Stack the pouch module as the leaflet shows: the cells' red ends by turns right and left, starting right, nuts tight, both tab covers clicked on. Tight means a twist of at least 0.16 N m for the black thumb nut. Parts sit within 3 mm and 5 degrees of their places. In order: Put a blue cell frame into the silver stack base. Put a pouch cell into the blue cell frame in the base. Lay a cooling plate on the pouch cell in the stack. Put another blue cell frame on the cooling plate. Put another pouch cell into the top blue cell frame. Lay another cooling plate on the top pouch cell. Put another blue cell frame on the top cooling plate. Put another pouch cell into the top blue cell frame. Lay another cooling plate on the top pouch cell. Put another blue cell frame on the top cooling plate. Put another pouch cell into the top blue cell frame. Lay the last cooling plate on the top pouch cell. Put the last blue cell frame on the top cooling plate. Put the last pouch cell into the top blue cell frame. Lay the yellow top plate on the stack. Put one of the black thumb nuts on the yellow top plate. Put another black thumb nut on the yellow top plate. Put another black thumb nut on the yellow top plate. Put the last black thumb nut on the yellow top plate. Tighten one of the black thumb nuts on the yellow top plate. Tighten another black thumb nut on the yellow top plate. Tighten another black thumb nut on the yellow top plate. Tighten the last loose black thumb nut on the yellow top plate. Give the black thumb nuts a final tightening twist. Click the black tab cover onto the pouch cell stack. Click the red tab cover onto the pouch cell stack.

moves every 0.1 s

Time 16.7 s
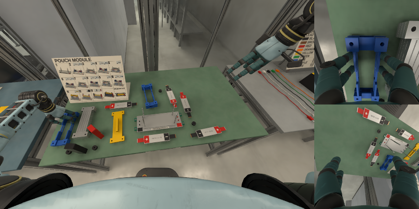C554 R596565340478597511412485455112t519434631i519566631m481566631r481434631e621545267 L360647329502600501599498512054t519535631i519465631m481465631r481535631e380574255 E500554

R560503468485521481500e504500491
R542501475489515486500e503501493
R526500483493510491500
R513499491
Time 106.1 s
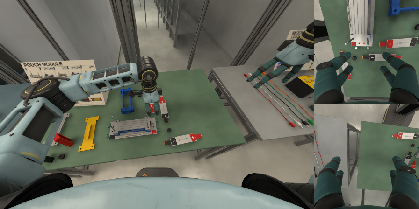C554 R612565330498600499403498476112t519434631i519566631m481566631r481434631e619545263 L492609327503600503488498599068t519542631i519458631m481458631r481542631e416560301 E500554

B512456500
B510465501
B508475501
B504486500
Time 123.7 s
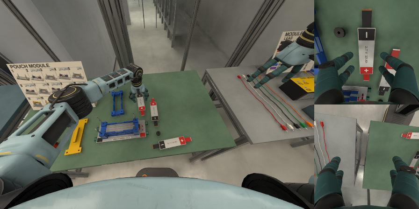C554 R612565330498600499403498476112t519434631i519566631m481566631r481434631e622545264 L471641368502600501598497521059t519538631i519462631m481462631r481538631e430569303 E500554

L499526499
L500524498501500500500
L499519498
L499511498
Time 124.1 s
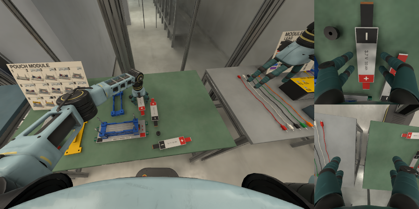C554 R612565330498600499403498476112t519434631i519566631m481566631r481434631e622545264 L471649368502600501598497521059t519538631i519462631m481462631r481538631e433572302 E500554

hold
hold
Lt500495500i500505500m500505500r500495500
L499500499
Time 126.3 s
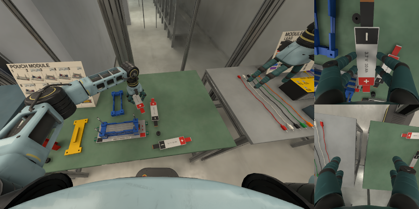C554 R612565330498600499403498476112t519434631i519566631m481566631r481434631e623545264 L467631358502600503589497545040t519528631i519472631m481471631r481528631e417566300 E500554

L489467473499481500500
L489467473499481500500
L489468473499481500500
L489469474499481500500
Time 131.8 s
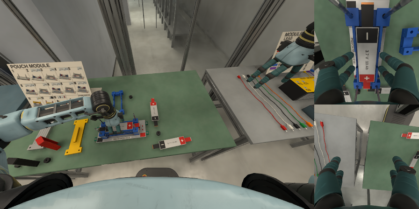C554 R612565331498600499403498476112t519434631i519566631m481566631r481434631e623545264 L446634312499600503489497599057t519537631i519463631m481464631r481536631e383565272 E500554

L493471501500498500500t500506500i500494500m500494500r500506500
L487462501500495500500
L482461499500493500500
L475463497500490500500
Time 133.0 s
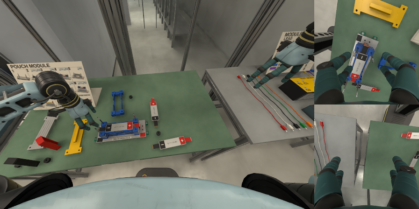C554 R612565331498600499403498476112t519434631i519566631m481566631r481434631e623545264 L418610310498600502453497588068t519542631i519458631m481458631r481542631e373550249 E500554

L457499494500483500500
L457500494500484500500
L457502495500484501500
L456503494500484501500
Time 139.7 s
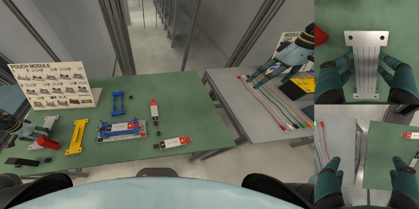C554 R613565331499600499403498476112t519434631i519566631m481566631r481434631e623545264 L332650301498600499401498489050t519532631i519466631m481466631r481533631e374557250 E500554

L502477499
L503459500
L505445500500501500500
L510441500500503500500
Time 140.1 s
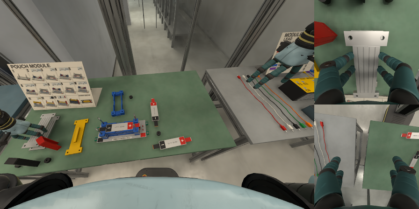C554 R613565331499600499403498476112t519434631i519566631m481566631r481434631e623545264 L332639301498600499401497489050t519532631i519466631m481466631r481533631e373552245 E500554

L515446501500506500500
L522457501500509500500
L527466501500512500500e499491481
L531474501500514499500e500495483
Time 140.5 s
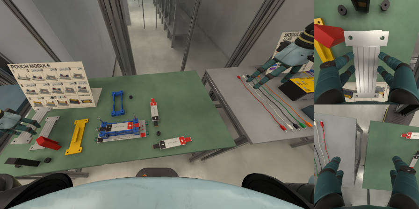C554 R613565331499600499403498476112t519434631i519566631m481566631r481434631e623545264 L338624302497600499400497498050t519532631i519466631m481466631r481533631e373547238 E500554

L534480501500515499500
L538485502500516499500
L542488503500517499500
L544490504500518499500
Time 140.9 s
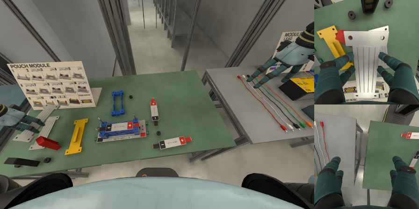C554 R613565331499600499403498476112t519434631i519566631m481566631r481434631e623545264 L349618303497600500401497515050t519532631i519466631m481466631r481533631e373545233 E500554

L544492504500519499500
L543492505500519499500
L542493504500518499500
L542493503500517499500
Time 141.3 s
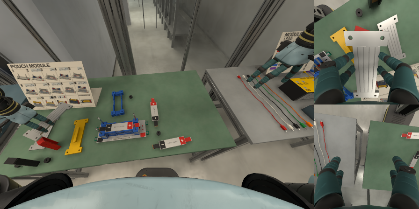C554 R613565331499600499403498476112t519434631i519566631m481566631r481434631e623545264 L363616305497600500407497535050t519532631i519466631m481466631r481533631e373544232 E500554

L542493501501517499500
L543493501501517499500
L544493501500518499500
L545493502500518499500
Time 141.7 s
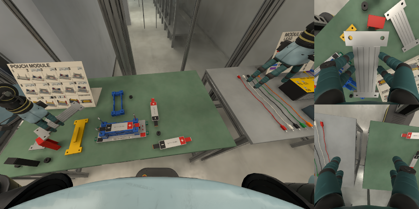C554 R613565331499600499403498476112t519434631i519566631m481566631r481434631e623545264 L376614306497600501415497553050t519532631i519466631m481466631r481533631e373543231 E500554

L545493502500518499500
L544494502500518499500
L543494502500518499500
L541495502500518499500
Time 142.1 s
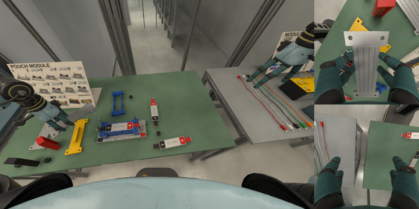C554 R612565331499600499403498476112t519434631i519566631m481566631r481434631e623545264 L391612307497600501428497569050t519532631i519466631m481466631r481533631e373544234 E500554

L540496502500517500500
L539496502500517500500
L539496502500517499500
L541496502500518499500
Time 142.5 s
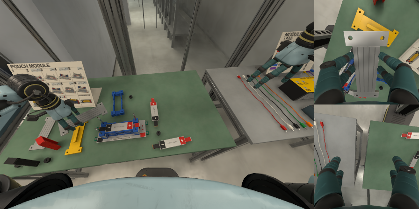C554 R612565331499600499403498476112t519434631i519566631m481566631r481434631e623545264 L403611308497600501443498582050t519532631i519466631m481466631r481533631e372547240 E500554

L543497502500518499500
L543497502500519499500
L542497503500518499500
L542498502500518499500
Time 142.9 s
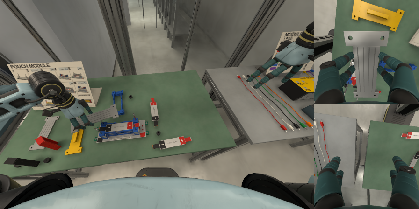C554 R612565331499600499403498476112t519434631i519566631m481566631r481434631e623545264 L417610310498600501461498592050t519532631i519466631m481466631r481533631e373550249 E500554

L542499502501517499500e507510532
L541499502501517499500
L539499502501516500500
L532503501500514500500
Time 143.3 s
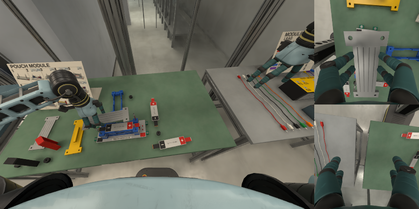C554 R612565331499600499403498476112t519434631i519566631m481566631r481434631e623545264 L431610311499600502479498598050t519532631i519466631m481466631r481533631e376554259 E500554

L524509501500510500500
L514509500500506499500
L506505500
hold
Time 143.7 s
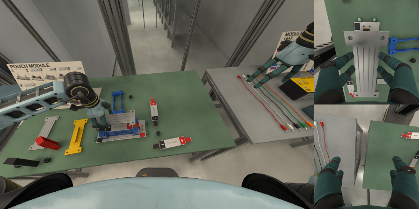C554 R612565331498600499403498476112t519434631i519566631m481566631r481434631e623545264 L437612312499600502488498599050t519532631i519466631m481466631r481533631e378556264 E500554

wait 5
L499500499
hold
hold
hold
hold
L499500498501500498500
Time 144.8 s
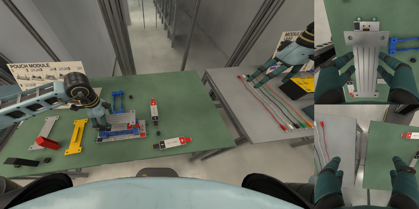C554 R612565331498600499403498476112t519434631i519566631m481566631r481434631e623545264 L437613312499600502488498599050t519532631i519466631m481466631r481533631e378556264 E500554

L499501498501500497500
L498503498
L499505498
L499507498500500499500
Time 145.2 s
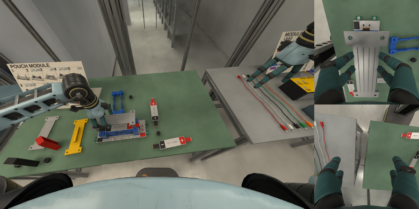C554 R612565331498600499403498476112t519434631i519566631m481566631r481434631e623545264 L437614312501600503488497599050t519532631i519466631m481466631r481533631e377556263 E500554

L500508498
L500507499
L500506499
L500505499502500500500
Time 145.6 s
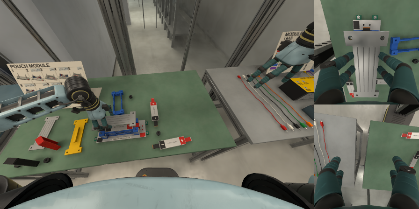C554 R612565331498600499403498476112t519434631i519566631m481566631r481434631e623545264 L437616312502600503488498599050t519532631i519466631m481466631r481533631e377557263 E500554

L500506498503500501500
L500506498504500502500
L500506497504500503500
L500506498
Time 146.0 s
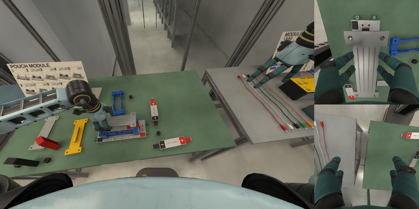C554 R612565331498600499403498476112t519434631i519566631m481566631r481434631e623545264 L437619311500600506488494599050t519532631i519466631m481466631r481533631e377557262 E500554

L501507498502500501500
L501507498
L500507498501500500500
L500506498
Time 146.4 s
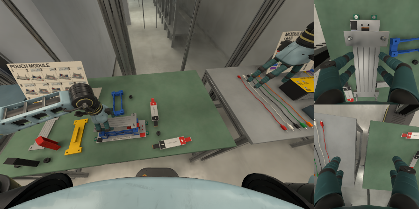C554 R612565331498600499403498476112t519434631i519566631m481566631r481434631e623545264 L437621311499600508489492599050t519533631i519466631m481466631r481533631e377558262 E500554

L500506498
L500505498
L500504498
hold
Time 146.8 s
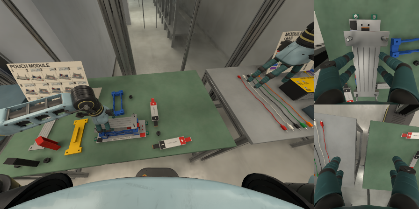C554 R612565330498600499403498476112t519434631i519566631m481566631r481434631e623545264 L437623311498600508489492599050t519533631i519466631m481466631r481533631e378558262 E500554

L500501498
hold
hold
hold
L499507499497500497500
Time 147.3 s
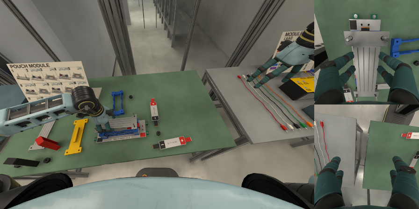C554 R612565330498600499403498476112t519434631i519566631m481566631r481434631e623545264 L437624311498600508489492599050t519533631i519466631m481466631r481533631e378559262 E500554

L499515499495500495500
L498522499495500495500
L498525499
L498520499
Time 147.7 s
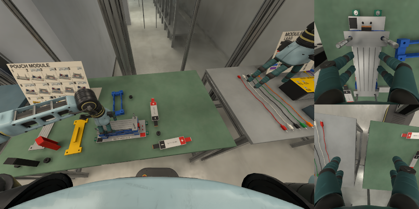C554 R612565331498600499403498476112t519434631i519566631m481566631r481434631e623545264 L437631311503600503488497599050t519533631i519466631m481466631r481533631e378560263 E500554

L499515499t500491499i500515497m500515497r500485497
Lt500497499i500505499m500505499r500495499
Lt500501500i500499500m500499500r500501500
Lt500503500i500497500m500497500r500503500
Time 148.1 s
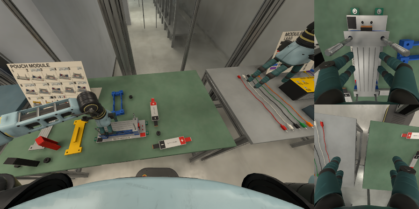C554 R612565331498600499403498476112t519434631i519566631m481566631r481434631e623545264 L437634311503600503488497599053t519534631i519464631m481464631r481534631e378561263 E500554

Lt500505500i500495500m500495500r500505500
Lt500509500i500492500m500492500r500509500
L500500499t500506500i500495500m500495500r500507500
Lr500504500
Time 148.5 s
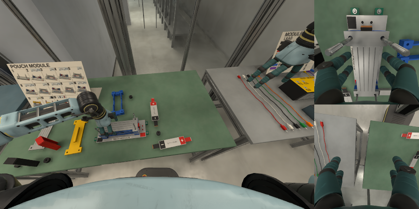C554 R612565331498600499403498476112t519434631i519566631m481566631r481434631e623545264 L437634311503600503488497599067t519542631i519458631m481458631r481542631e378561263 E500554

L500498499t500503500i500497500m500497500r500503500
L500488501500498500500
L499477504500495500500m500498500
L498474510500489500500i500499500
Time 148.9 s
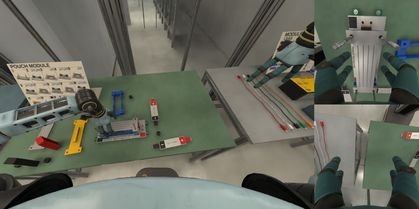C554 R612565331498600499403498476112t519434631i519566631m481566631r481434631e623545264 L437629312503600503485497599072t519544631i519456631m481456631r481544631e378561263 E500554

L497478516500482501500
L496487522499474501500
L495494527499469501500
L495499530500465501500e509503518
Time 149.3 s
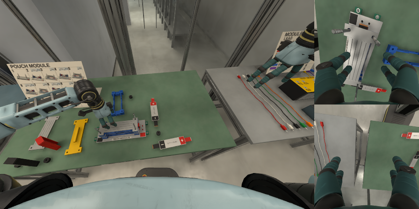C554 R612565331498600499403498476112t519434631i519566631m481566631r481434631e623545264 L435625319501600503458498591072t519544631i519456631m481456631r481544631e379561266 E500554

L495500531500464501500
L495500531500463501500
L494500530500464501500
L495501531500464501500
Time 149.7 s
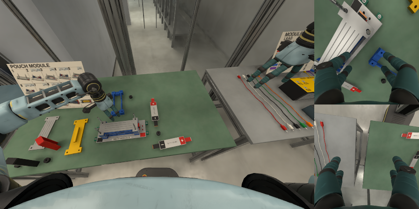C554 R612565331498600499403498476112t519434631i519566631m481566631r481434631e623545264 L434625329499600502425498566072t519544631i519456631m481456631r481544631e383562272 E500554

L495501531500464501500
L496504532500465500500
L495508531501465500500
L495511530501466501500
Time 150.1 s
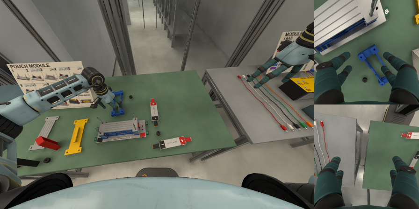C554 R612565330498600499403498476112t519434631i519566631m481566631r481434631e623545264 L433627339498600501405498531072t519544631i519456631m481456631r481544631e387564278 E500554

L494512530500466501500
L494513529500466500500
L494514528500467500500
L496517523500472500500
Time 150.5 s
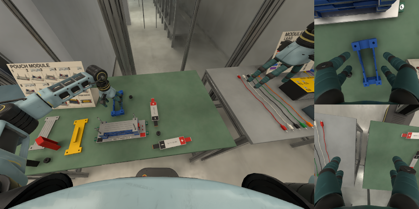C554 R612565330499600499403498476112t519434631i519566631m481566631r481434631e623545264 L432632349498600499400498493072t519544631i519456631m481456631r481544631e393567284 E500554

L497518518501479500500
L498514510501488500500
hold
hold
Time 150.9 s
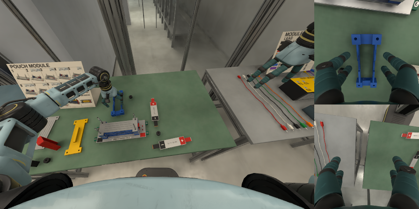C554 R612565330498600499403498476112t519434631i519566631m481566631r481434631e623545264 L431636353498600498402498479072t519544631i519456631m481456631r481544631e397569286 E500554

hold
hold
hold
L500507498500499500500
L501515497
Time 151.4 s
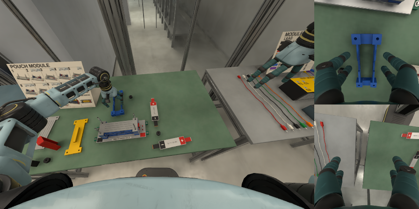C554 R612565330498600499403498476112t519434631i519566631m481566631r481434631e623545264 L431636353498600499402498478072t519544631i519456631m481456631r481544631e397569286 E500554

L502522496
L502525497
L501523498
L501519498
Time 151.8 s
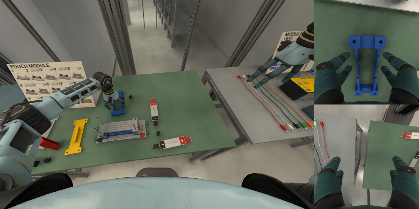C554 R612565330498600499403498476112t519434631i519566631m481566631r481434631e623545264 L432644352498600498403498478072t519544631i519456631m481456631r481544631e398572286 E500554

L500512498501500501500
hold
hold
Lt500494500i500506500m500505500r500495500
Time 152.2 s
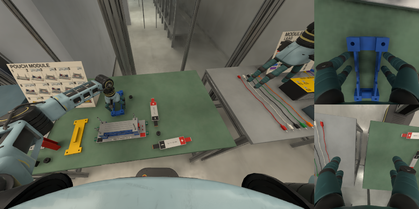C554 R612565330498600499403498476112t519434631i519566631m481566631r481434631e623545264 L432647352497600499403497478072t519544631i519456631m481456631r481544631e399573286 E500554

hold
Lt500494500m500505500r500495500
Lt500495500i500505500m500505500r500495500
Lt500495500i500505500m500505500r500495500
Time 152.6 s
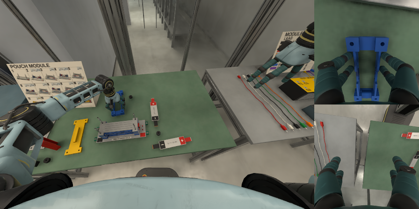C554 R612565330498600499403498476112t519434631i519566631m481566631r481434631e623545264 L432647352497600499403497478059t519538631i519462631m481461631r481539631e399573286 E500554

Lt500495500i500505500m500505500r500495500
Lt500500501i500500501m500501500r500495500
Lt500495500i500508500m500507500r500493500
Lt500490499i500516498m500515498r500486498
Lt500485497i500523495m500522496r500479496
Lt500486497
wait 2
L499485497500502500500
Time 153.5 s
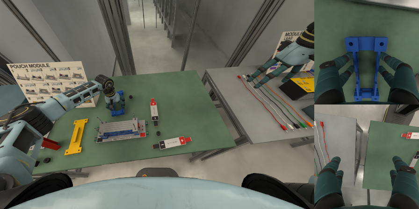C554 R612565330498600499403498476112t519434631i519566631m481566631r481434631e623545264 L432647352497600499403497478054t519534631i519464631m481465631r481535631e399573286 E500554

L499472494500505500500
L499462489500511500500
L500462483500517500500e484482492
L499462479499522500500
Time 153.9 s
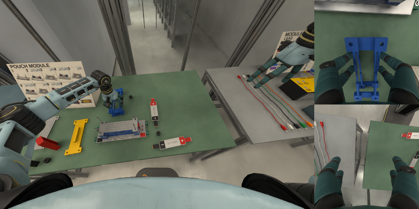C554 R612565330498600499403498476112t519434631i519566631m481566631r481434631e623545264 L432637349497600500401497488054t519534631i519464631m481465631r481535631e395570284 E500554

L499463476499525500500
L500464476499526500500
L501466476499526500500
L501466477499526500500
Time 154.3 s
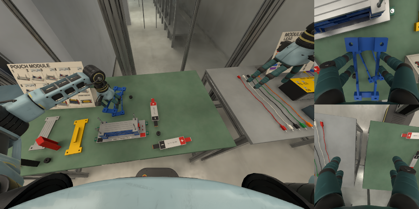C554 R612565330498600499403498476112t519434631i519566631m481566631r481434631e623545264 L432626342497600501401497516054t519534631i519464631m481465631r481535631e389564280 E500554

L501467477499526500500
L502468476499526500500
L503471475499527500500
L502476473499529500500
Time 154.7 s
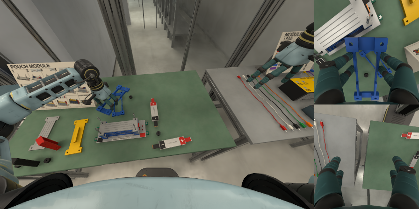C554 R612565330498600499403498476112t519434631i519566631m481566631r481434631e623545264 L432616335497600501410497544054t519534631i519464631m481465631r481535631e385560276 E500554

L501482472499532500500
L502488469500535500500
L502493467500538500500
L503496464499539500500
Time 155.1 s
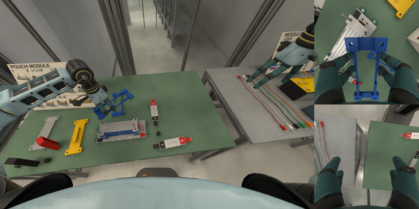C554 R612565330498600499403498476112t519434631i519566631m481566631r481434631e623545264 L433611326497600503433496574054t519534631i519464631m481465631r481535631e381558271 E500554

L504497463499539500500
L504497464499539500500
L503498466499536499500
L502504473499529499500
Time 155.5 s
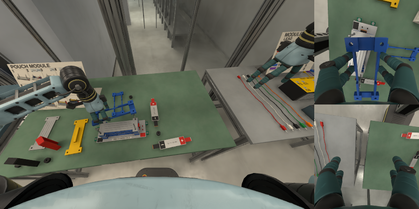C554 R612565331498600499403498476112t519434631i519566631m481566631r481434631e623545264 L434610316498600503471496596054t519534631i519464631m481465631r481535631e378556264 E500554

L501510480499521500500
L501511489
L500507494
hold
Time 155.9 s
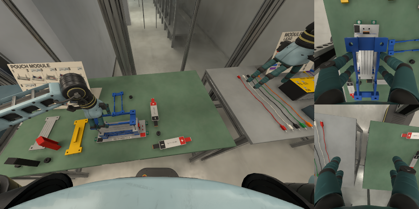C554 R612565331498600499403498476112t519434631i519566631m481566631r481434631e623545264 L434613311499600503489497599054t519534631i519464631m481465631r481535631e377556262 E500554

hold
hold
L500499499500500499500
L499501499
L499503499501501498500
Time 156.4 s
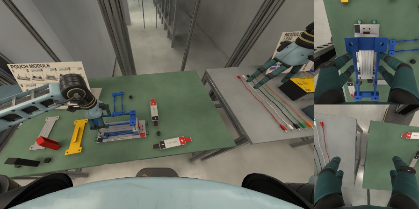C554 R612565331498600499403498476112t519434631i519566631m481566631r481434631e623545264 L434613311499600503489497599054t519534631i519464631m481465631r481535631e377556261 E500554

L499505499
L500505499
L500505499500500499500
L500505499
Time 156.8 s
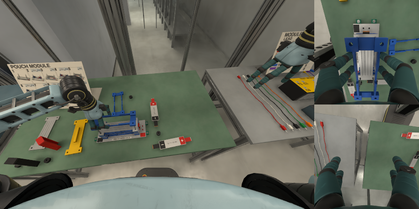C554 R612565331498600499403498476112t519434631i519566631m481566631r481434631e623545264 L434615311501600503490497599054t519534631i519464631m481465631r481535631e376556260 E500554

L500505499
L500505499501500500500
L500505498502500501500
L500505498502500502500
